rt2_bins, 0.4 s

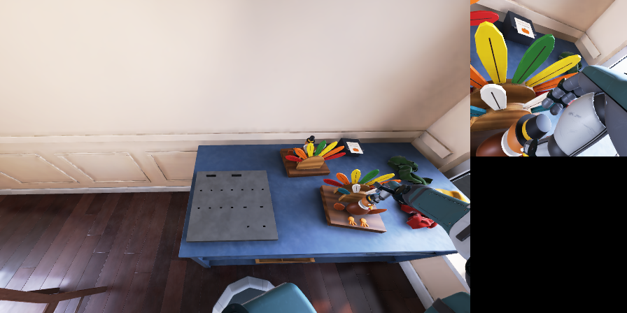R 656 322 217, 0 8 -100, 93 36 3, 49, tips 15 15 124, 22 78 126, 4 79 125. Base. Head 70 50. Camera -33 246 855, 22 60 -77, 94 -34 0

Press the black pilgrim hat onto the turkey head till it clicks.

0 111 111 164 123 123 133 126 128 128 128 128 128 128 128 128 128 128 128 128 128 128
